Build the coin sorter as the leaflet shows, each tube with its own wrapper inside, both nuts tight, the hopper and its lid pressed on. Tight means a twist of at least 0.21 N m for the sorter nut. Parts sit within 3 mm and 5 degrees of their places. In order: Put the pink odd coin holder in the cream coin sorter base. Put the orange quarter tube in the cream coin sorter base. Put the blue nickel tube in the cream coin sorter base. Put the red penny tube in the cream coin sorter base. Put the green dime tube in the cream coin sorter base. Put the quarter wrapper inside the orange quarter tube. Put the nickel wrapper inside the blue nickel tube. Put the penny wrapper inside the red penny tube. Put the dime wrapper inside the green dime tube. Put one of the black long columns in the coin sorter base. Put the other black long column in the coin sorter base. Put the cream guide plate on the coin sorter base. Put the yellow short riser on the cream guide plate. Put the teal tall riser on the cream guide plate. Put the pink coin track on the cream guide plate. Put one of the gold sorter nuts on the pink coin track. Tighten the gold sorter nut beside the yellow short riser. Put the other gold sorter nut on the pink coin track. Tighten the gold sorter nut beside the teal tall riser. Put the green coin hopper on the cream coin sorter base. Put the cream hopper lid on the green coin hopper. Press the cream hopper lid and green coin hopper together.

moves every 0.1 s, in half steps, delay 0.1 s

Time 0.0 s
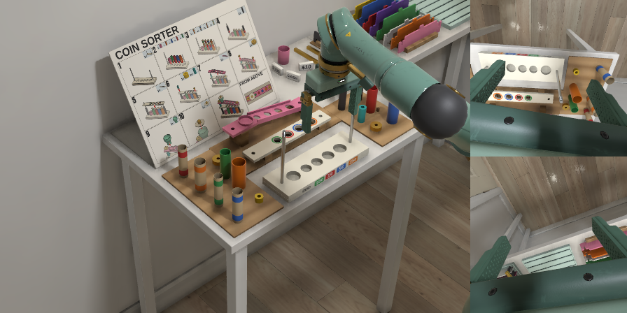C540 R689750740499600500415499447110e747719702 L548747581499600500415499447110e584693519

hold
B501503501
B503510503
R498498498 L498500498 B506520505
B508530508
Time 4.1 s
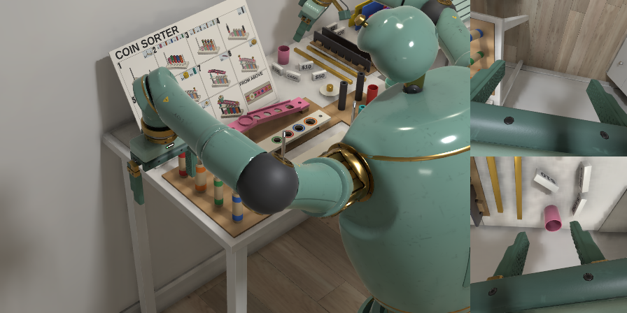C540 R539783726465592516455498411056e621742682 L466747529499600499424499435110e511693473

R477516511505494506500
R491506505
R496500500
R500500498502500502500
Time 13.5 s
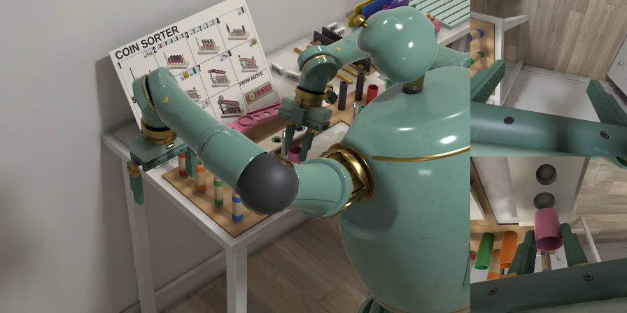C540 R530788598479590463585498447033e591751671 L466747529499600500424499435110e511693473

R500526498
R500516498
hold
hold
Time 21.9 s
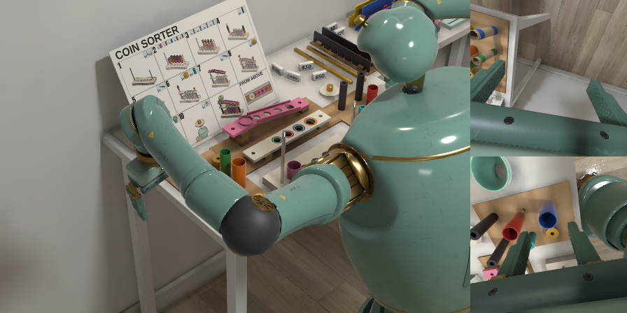C540 R597778658500600500565500424051e666734675 L466757532511598517426520435110e505708466

L515550565522514479500e437598509
L523544582520520482500e428596526
L531536597519524486500e425588547
Re502494500 L540524606513530490500
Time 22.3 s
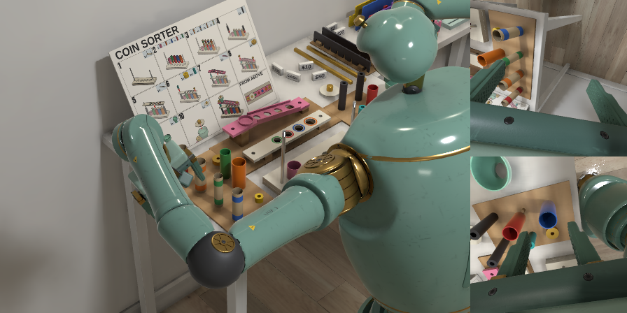C540 R597778658500600500565500424051e666734675 L471768548528591530423540449110e491730467

L547514611507534493500
L553502609504536500500e425538599
L558492602501536508500e437500604
L561484592498536514500e450472606
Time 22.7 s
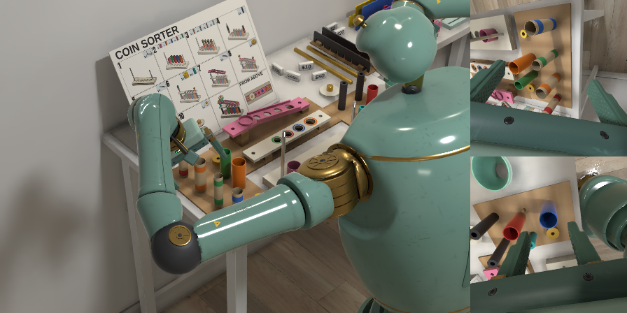C540 R597778658500600500565500424051e666733675 L480771569538589526416545470110e474743486

L560482582494534521500e460460609
L552480569491532525500e474446604
L544480551491526527500e486440592
L537482540491522529500e497438579
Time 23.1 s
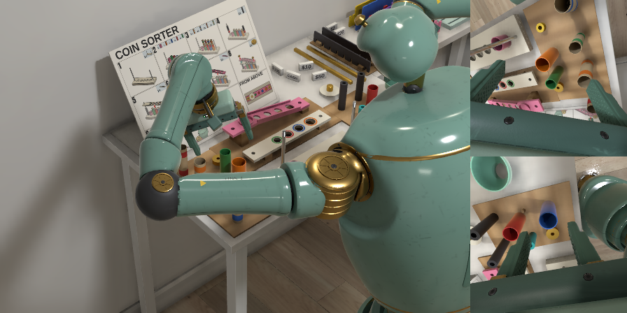C540 R597778658501600500565499424051e666733675 L492767586529595513405530492110e465734510

L528486531491518529500e506438568
L521484524493514527500
L516486514495510523500e515450543
L509492511494506519500
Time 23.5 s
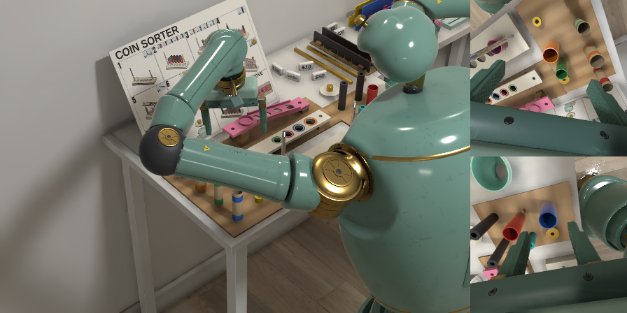C540 R597778658500600500565500424051e666733675 L499764594507600502400507505110e466721526

L503494508495504513500
hold
hold
hold
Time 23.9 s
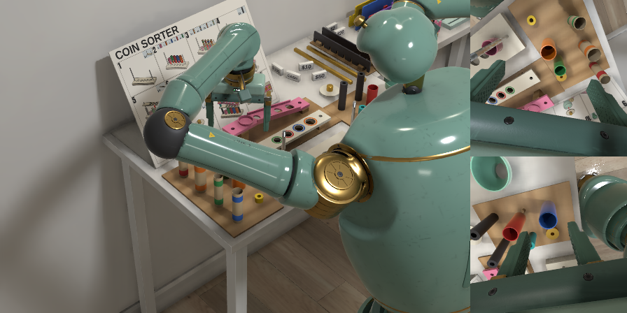C540 R597778658500600500565500424051e666733675 L500763595499600500400499507110e468715531

hold
L502508500500500500460
L502518500500500500460
L502536500500500500460
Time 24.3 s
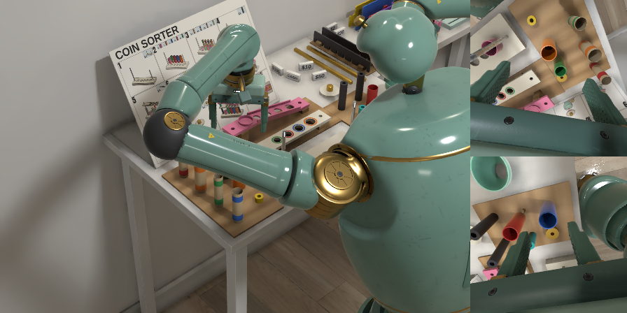C540 R597778658500600500565500424051e666733675 L500764595500600500400500507098e468716531

L502550500502500500480
L500556500
L500558498
L502560498
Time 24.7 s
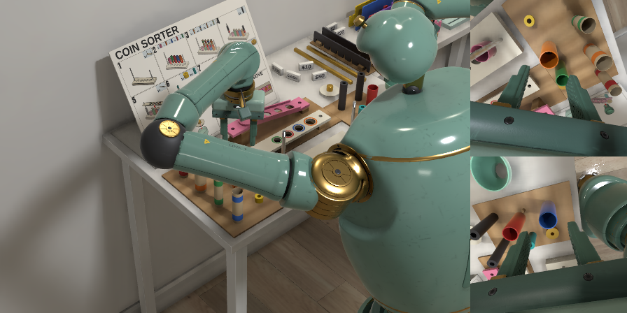C540 R597778658500600500565500424051e666733675 L500775596500600500400500507050e466722531

L502560500
L502558500
L500552498
L500538498
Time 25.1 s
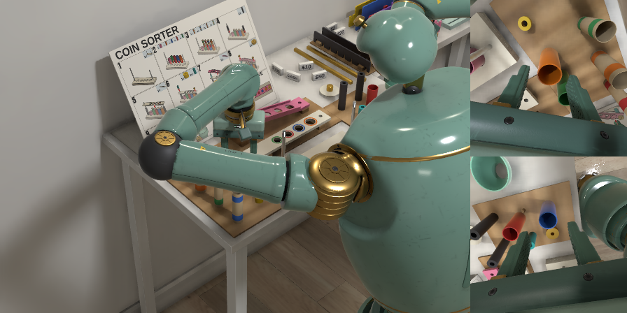C540 R597778658500600500565500424051e666733675 L500787596500600500400500507050e464730532

L502524500
L502510500
hold
hold
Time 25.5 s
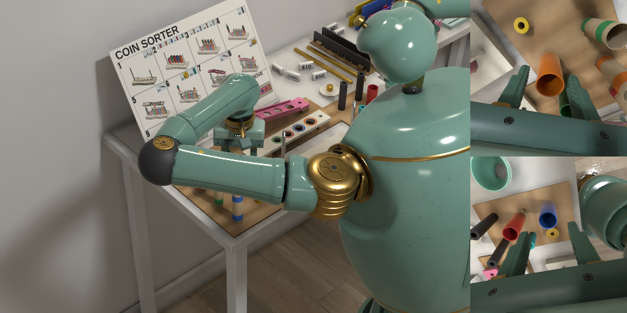C540 R597778658500600500565500424051e666733675 L500793596500600500400500507050e464733532

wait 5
L500498498500500502497
hold
L502498500500500500497
L502500500
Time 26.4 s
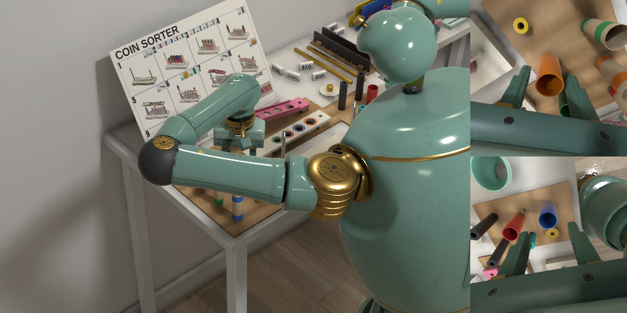C540 R597778658500600500565500424051e666733675 L500793595499600501400499507047e464733532

L500500500500500500497
hold
L500498498500500500497
hold
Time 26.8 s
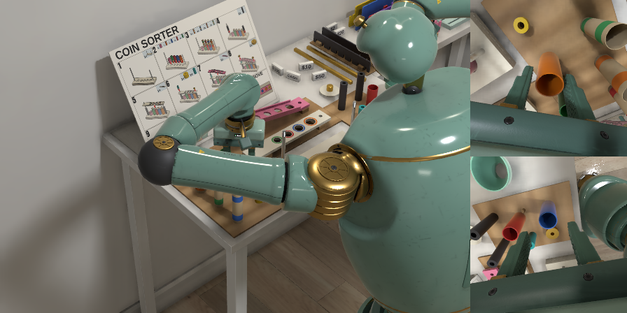C540 R597778658500600500565500424051e666733675 L500793596499600500400499507041e464733532

L502500500500500500497
L502500500
L500500500500500500497
hold
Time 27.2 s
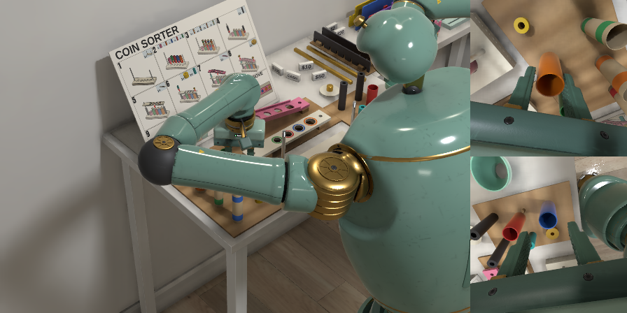C540 R597778658500600500565499424051e666733675 L500793596499600500400499507032e464733533

L500498498500500500497
hold
L502498500500500500497
hold
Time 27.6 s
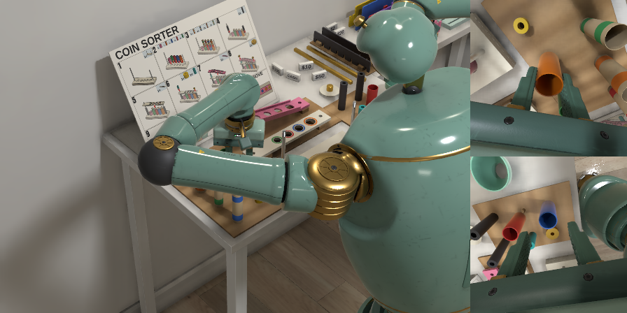C540 R597778658500600500565500424051e666733675 L500793595499600500400499507031e464733532

L500500500
hold
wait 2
L502488500
L502472500
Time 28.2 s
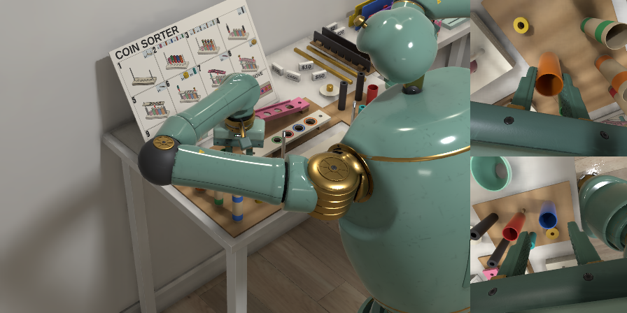C540 R597778658500600500565500424051e666733675 L500793596499600500400499507031e464733533

L504452500
L506440503500502500500
L518444514500508500500
L531456523500514500500
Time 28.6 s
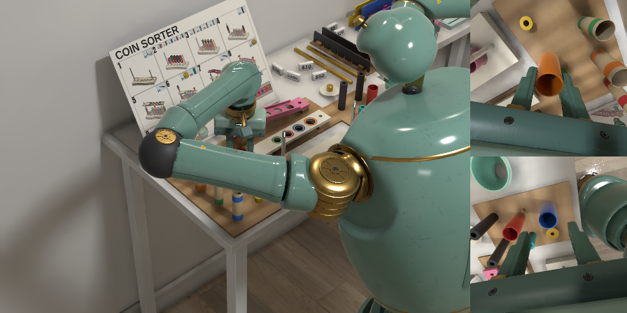C540 R597778658500600500565500424051e666733675 L501784596499600501400499508031e465727532

L546474533498522500500
L557488540500528500500
L561494543500532500500
L561496545500532500500
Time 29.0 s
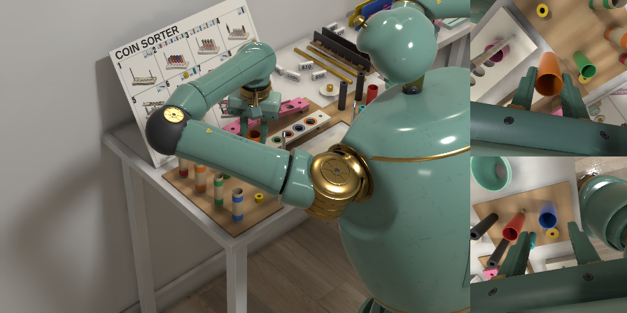C540 R597778658500600500565500424051e666733675 L508778602499600500402499520031e468722544

L563496545500532500500
L563496545500532500500
L565496545502532500500
L565496543502532500500
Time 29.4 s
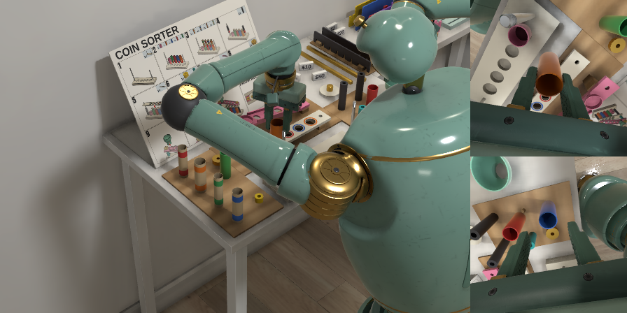C540 R597778658500600500565500424051e666733675 L524777613499600499411499546031e474721560

L567500537500528498500
L572502530502524498500
L575504522502518500500
L576506516502516500500
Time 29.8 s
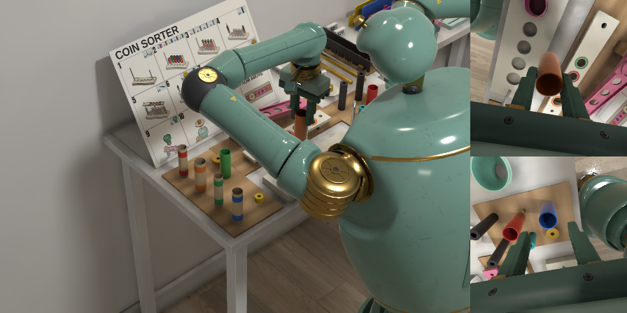C540 R597778658500600500565499424051e666733675 L538777621499600500423499564031e483721574

L576510514502514498500
L572512512502514498500
L559520509502512498500e537522538
L545528507502508500500
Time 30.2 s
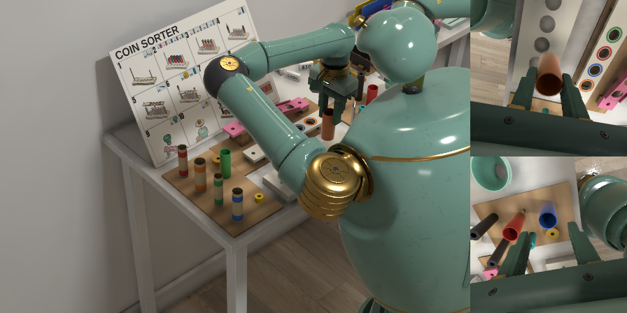C540 R597778658500600500565499424051e666733675 L555779624499600500431499573031e494722585

L525528503
L510522501
L502512498500500498500
L500504498
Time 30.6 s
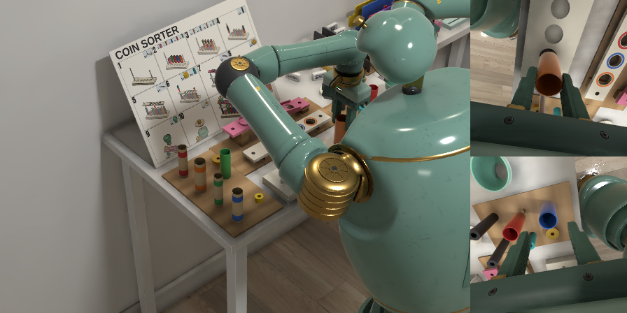C540 R597778658500600500565500424051e666734675 L561785625499600501434499575031e498726589

hold
hold
hold
L500502500
L500506500
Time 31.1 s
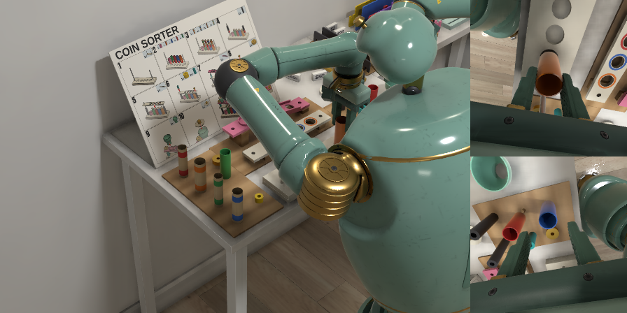C540 R597778658500600500565500424051e666734675 L561786625500600501434500575031e498727589

L502508500
L502508500
L500508500
L500508500
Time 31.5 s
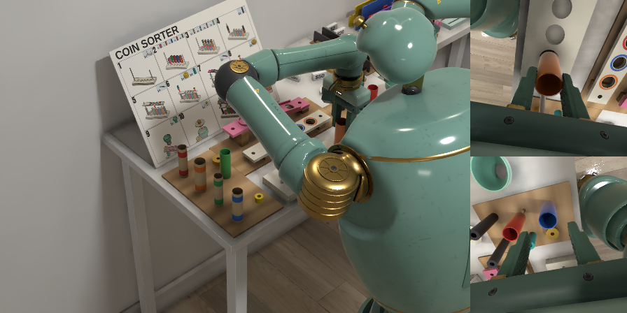C540 R597778658500600500565499424051e666734675 L561787625500600501434500575031e498728590

L502508498
L502508498
L500508500
L500508500
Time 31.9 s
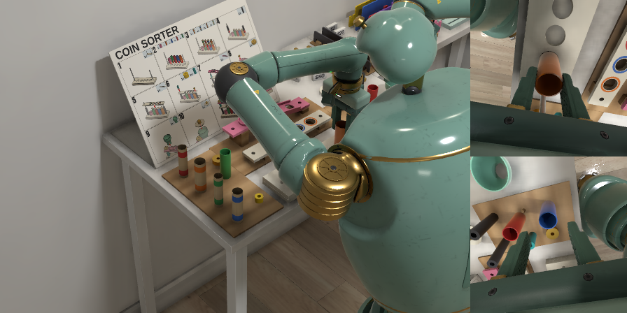C540 R597778658500600500565500424051e666734675 L561789625500600501434499575031e498730590

L500506498
L502506498
L500508500
L500508500
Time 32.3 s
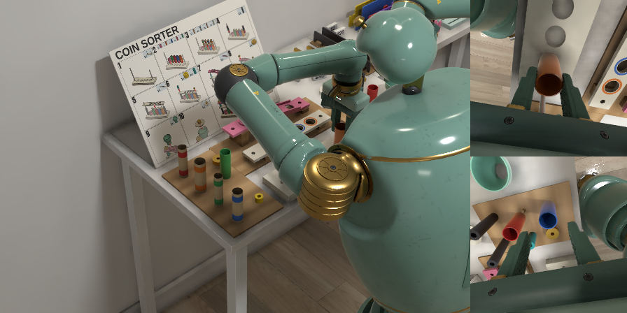C540 R597778658500600500565500424051e666734675 L561791625500600501434499575031e498731590

hold
L500500498
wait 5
L500500500500500500513
hold
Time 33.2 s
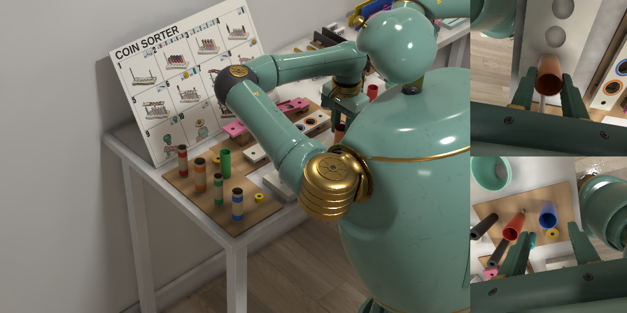C540 R597778658500600500565500424051e666734675 L561792625500600501434500575031e498731590

hold
L502498498
L502494498
L502484498
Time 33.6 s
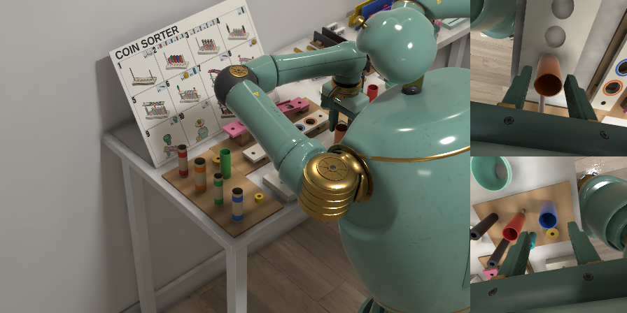C540 R597778658500600500565499424051e666734675 L561792625500600501434500575044e498731590

L500470498
L498450500
L492440499
L479446496
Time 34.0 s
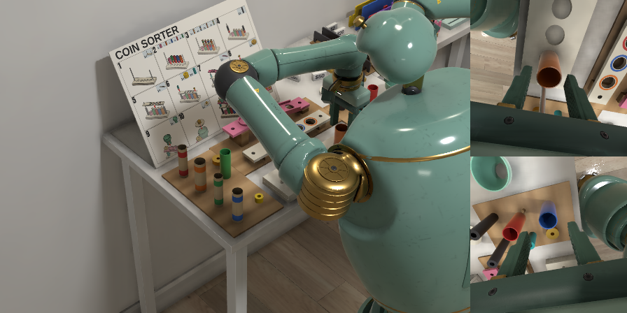C540 R597778658500600500565499424051e666734675 L561787625500600501434500575044e498726589

L461460494
L441476493
L429486492500502502500
L424492490
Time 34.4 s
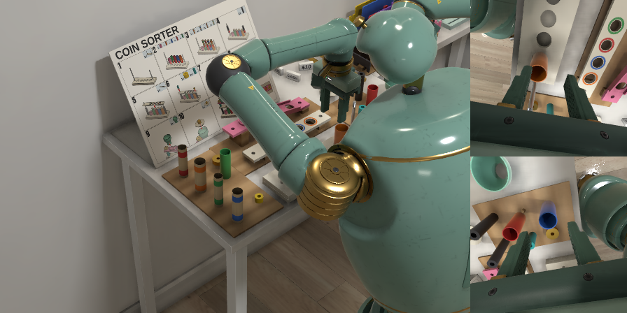C540 R597778658500600500565500424051e666734675 L553776624500600501434499575044e492721583

L424492488
L424492488498500500500e459512456
L424494486
L428498484
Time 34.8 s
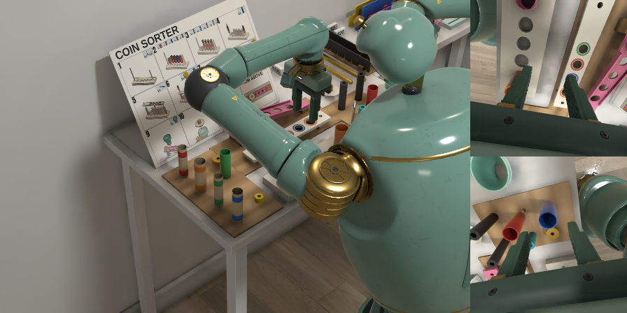C540 R597778658500600500565500424051e667733675 L536775622500600501435499576044e482723573

L429500478
L428502472
L430506468
L432508465
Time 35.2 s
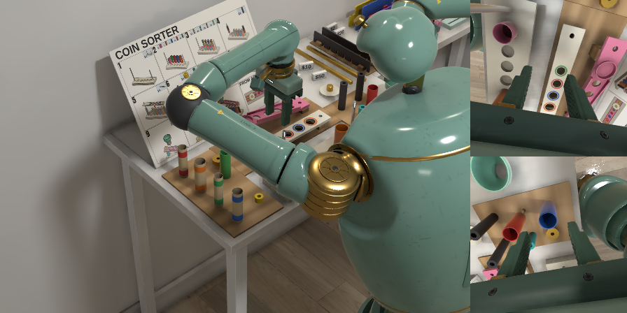C540 R597778658500600500565499424051e667733675 L520775618500600501435500576044e474725562

L432508465
L434508467e476522446
L434506467
L436506467
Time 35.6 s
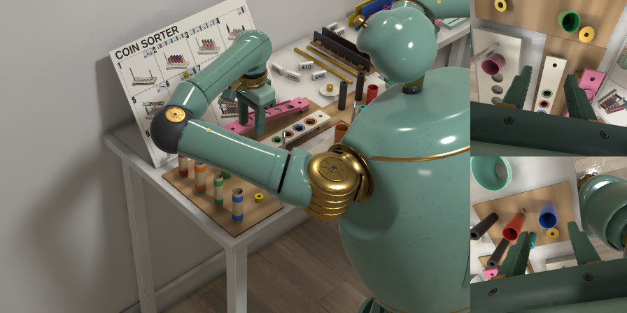C540 R597778658500600500565500424051e666734675 L505777610500600501435499576044e468730549

L444504470
L461504478
L477502489
hold
